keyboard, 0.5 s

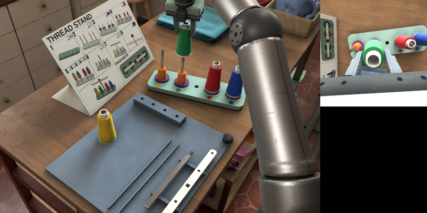R 92 514 925, 10 97 24, 93 0 -37, 43. Base. Camera 762, 1 68 73, 100 -1 0

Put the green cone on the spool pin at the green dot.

> f88 x10
